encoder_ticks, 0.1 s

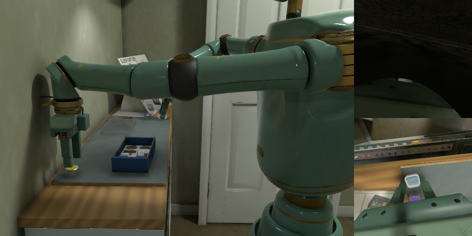R joints 125 77 -132 112 -119 67 -169, 476 -410 27, 24 2 -97, -13 99 -1, 39. L joints 93 3 -71 27 105 -110 56, 679 144 57, 0 0 -100, -4 -100 0, 48. Torso joints 253. Base. Camera 424 818 349, -1 -96 -26, -100 1 1
3466,2921,542,3322,696,2816,130,39,3104,2078,1241,2351,3245,794,2686,48,253,0,0,2048

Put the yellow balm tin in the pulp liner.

3466,2919,542,3318,701,2815,126,36,3099,2055,1239,2298,3227,824,2647,47,253,0,0,2048
